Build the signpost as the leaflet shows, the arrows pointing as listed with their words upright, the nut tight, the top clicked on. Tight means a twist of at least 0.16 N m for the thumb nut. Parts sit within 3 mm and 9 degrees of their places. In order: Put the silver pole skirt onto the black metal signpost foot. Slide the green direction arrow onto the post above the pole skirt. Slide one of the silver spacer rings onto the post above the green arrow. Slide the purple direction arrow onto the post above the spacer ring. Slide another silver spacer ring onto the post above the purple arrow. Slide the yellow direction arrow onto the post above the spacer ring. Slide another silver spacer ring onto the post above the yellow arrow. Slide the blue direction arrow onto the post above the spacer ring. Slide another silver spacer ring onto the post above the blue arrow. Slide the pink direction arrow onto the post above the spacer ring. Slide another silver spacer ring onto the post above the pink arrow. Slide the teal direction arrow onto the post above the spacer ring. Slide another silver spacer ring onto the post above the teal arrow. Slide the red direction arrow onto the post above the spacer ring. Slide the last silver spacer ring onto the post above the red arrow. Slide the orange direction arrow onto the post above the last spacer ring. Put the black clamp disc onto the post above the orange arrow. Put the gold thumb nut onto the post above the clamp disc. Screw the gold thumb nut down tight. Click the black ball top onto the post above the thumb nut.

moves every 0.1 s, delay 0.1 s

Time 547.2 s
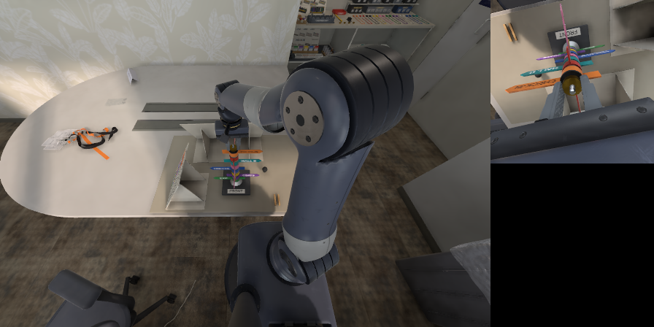C557 R488628352499600501400499504027e524529286 E500556

R500499500500540501500
R501499499500540501500
R501499499500540501500
R501499499500540501500
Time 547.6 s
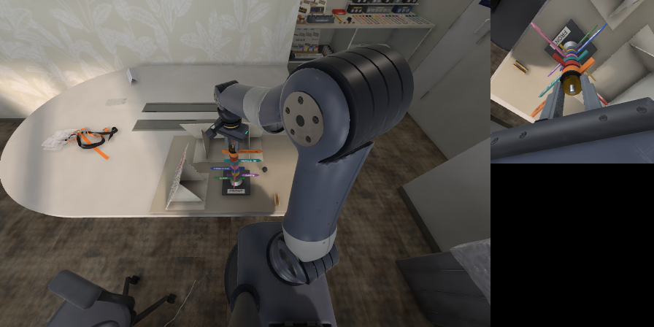C557 R488628352499600501420498559027e524528286 E500556

R501499499500540501500
R501499500500539501500
R501499500500539501500
R501499500500539501500
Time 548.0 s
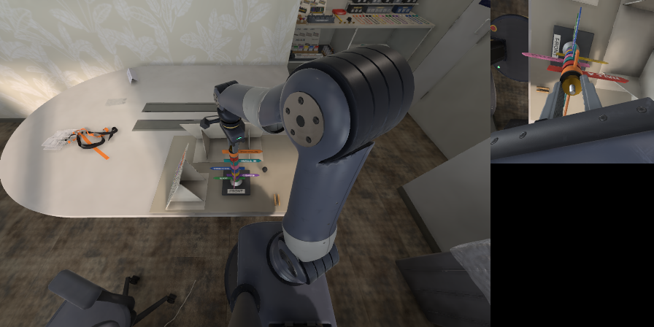C556 R490627352499600502467498594027e526528286 E500556

R501499500500539501500
R501499500500540501500
R501499500500540501500
R501499500500540501500
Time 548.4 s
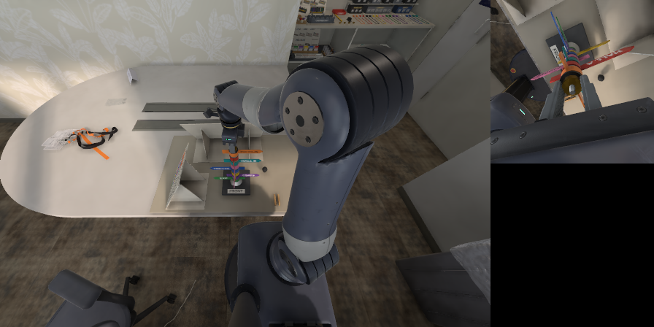C557 R488628352499600502525498597027e524529286 E500556

R501499500499531500500
R501499499499515500500
hold
hold
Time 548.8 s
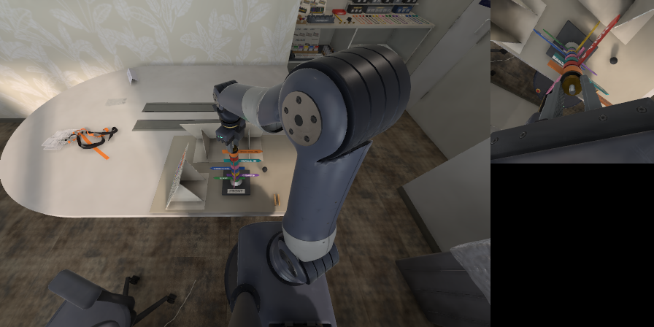C557 R488628352500600501558499582027e524529286 E500556

R501499499500500500515
hold
hold
R501500500
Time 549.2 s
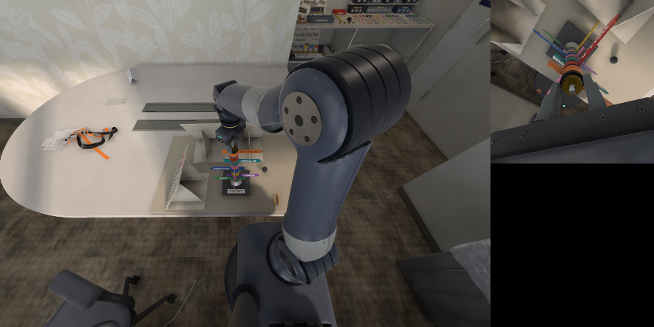C557 R488628352500600501558499581042e524529286 E500556

hold
hold
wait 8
R501499499500500501497
hold
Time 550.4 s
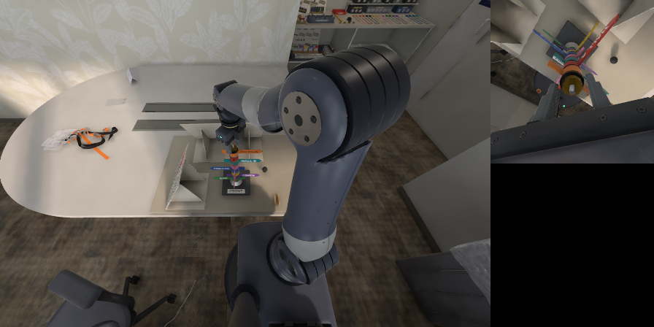C557 R488628352500600501558499582039e524529286 E500556

R501499500500500500497
hold
R501500499500500500497
R501500499
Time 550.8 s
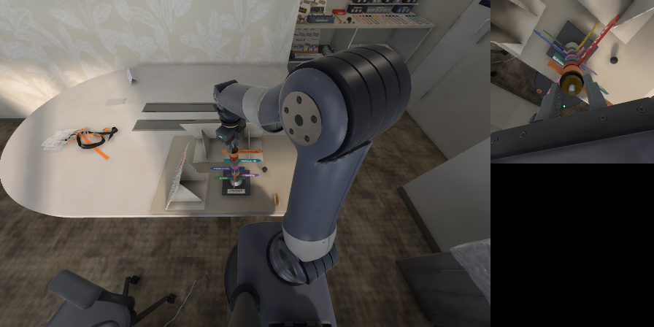C557 R488628352500600501558499582033e524529286 E500556

R501499499501500500497
hold
R501500500500500500497
R501500500
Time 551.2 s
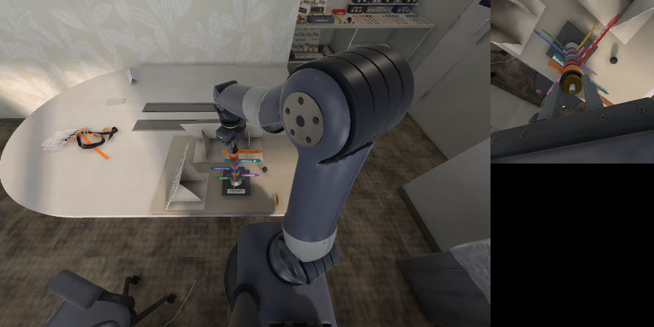C557 R488628352500600502558499582028e524529286 E500556

R500500500500500500497
hold
R501500500500500500497
R501500500500500500497
R501500500500500500497
hold
R501499500500500500497
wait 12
R501500500500500500515
hold
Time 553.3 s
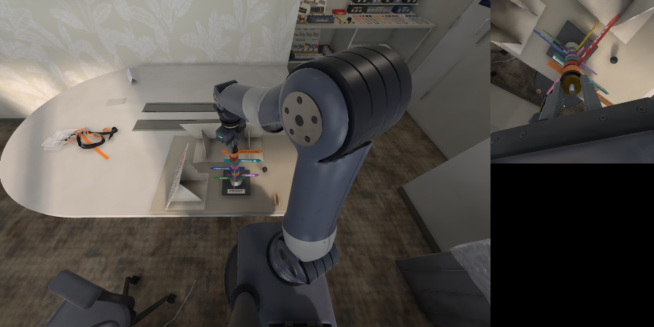C557 R488628352500600501558499582028e524529286 E500556

hold
R501499499
hold
hold
hold
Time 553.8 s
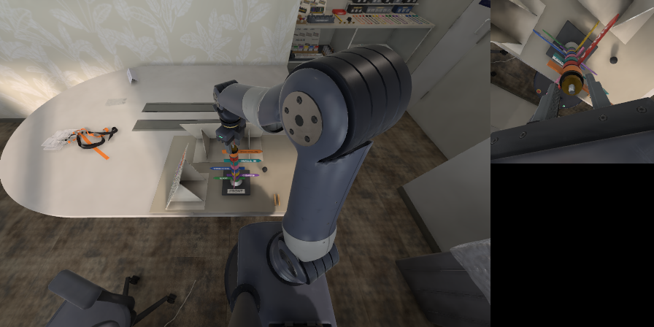C557 R488628352500600501558499582042e524529286 E500556

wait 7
R501500499500493500500
R501500499500481500500
R501499500500472500500
R501499500500469500500
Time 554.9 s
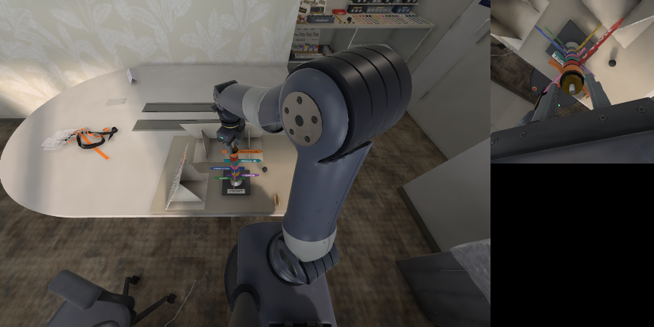C557 R488628352500600501542499591042e524529286 E500556

R501500499500469500500
R501500499500470499500
R500499499501470499500
R500499500500470500500
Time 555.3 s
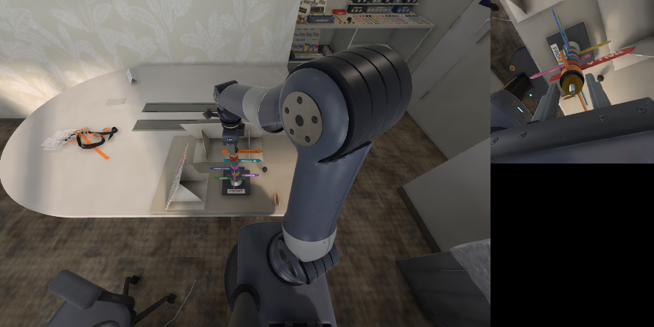C557 R488628352500600501496499600042e524529286 E500556

R501499500500469500500
R502500500500469500500
R501500499500469500500
R501499499500470500500
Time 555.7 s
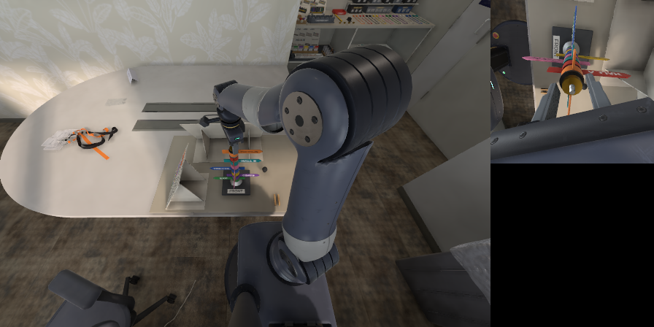C556 R490627352500600501452499587042e526528286 E500556

R501499500500470499500
R501499500500469499500
R501500500500469500500
R501500499500469500500
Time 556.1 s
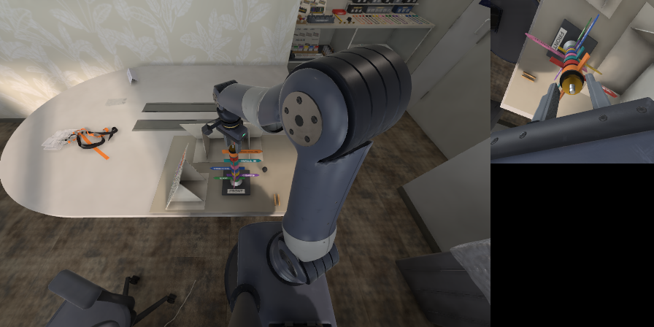C557 R488628352500600501417499556042e524529286 E500556

R501500499500470500500
R500499499501469500500
R501499500501469500500
R501499500500470499500
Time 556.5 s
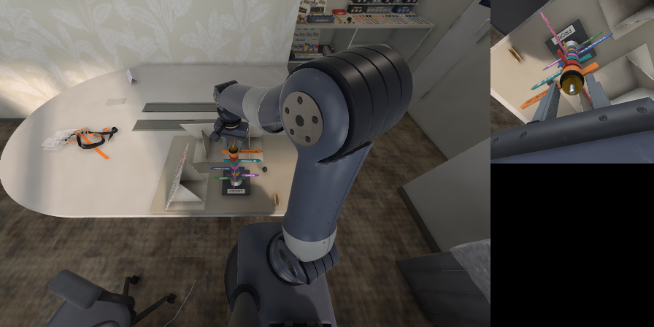C557 R488628352499600502401499513042e524528285 E500556

R501500500500470499500
R501500499500469500500
R501499499500469500500
R501499500500469499500
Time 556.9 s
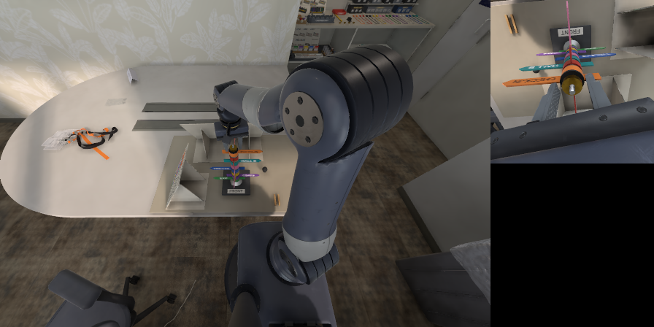C556 R490627352499600502405500468042e526528286 E500556

R500500500500469499500
R501500499500470500500
R501499499500470500500
R501499499500476500500
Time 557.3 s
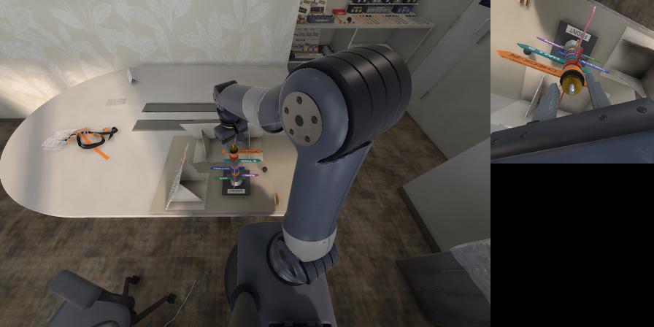C557 R488628352499600501430501429042e524529286 E500556

hold
R501500500500497500500
hold
hold
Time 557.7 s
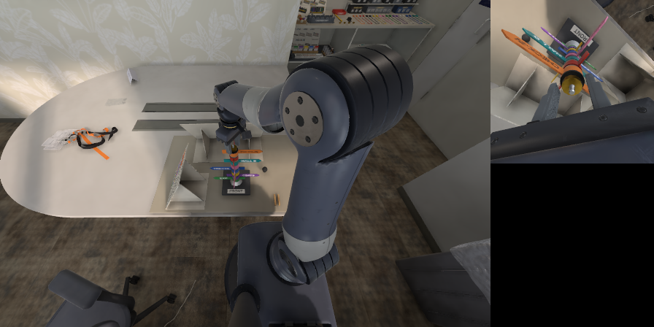C557 R488628352499600501443501418042e524529286 E500556

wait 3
R501499499500501500497
hold
R501499499501500500497
R501500500501500500497
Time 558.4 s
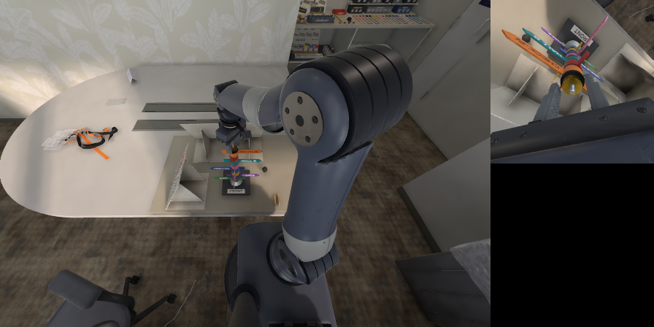C557 R488628352500600501442501419038e524528286 E500556

R501500500500500500497
R501500500500500500497
R501499499500500500497
R501499499500500500497
